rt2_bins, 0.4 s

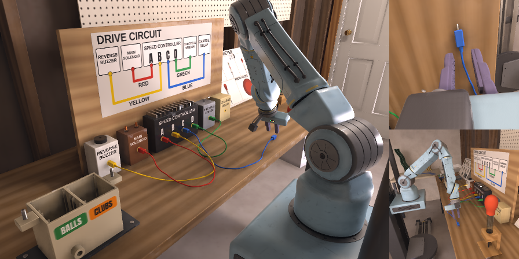R 412 -399 54, 3 -42 -91, -100 -7 0, 24. Camera -63 600 523, 60 -69 -41, -75 -66 0

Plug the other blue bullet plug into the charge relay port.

0 129 122 117 128 128 123 170
